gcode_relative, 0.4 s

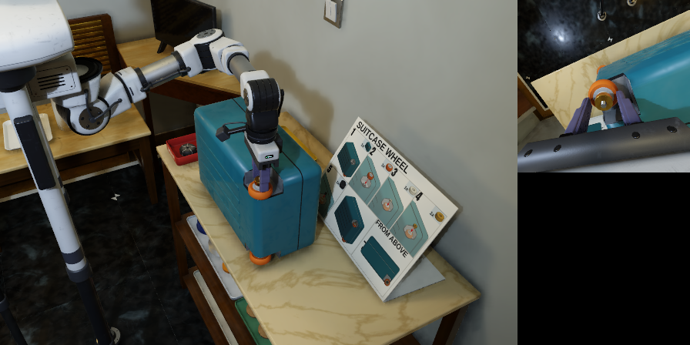R 558 -333 286, -1 1 -100, 17 99 1, 44. Base. Camera 153 -1120 1006, 36 70 -62, 89 -45 0

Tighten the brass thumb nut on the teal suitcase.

G91 G1 X0.2 Y-0.7 Z0.1 A-0.2 B0.0 C51.4 S44.4
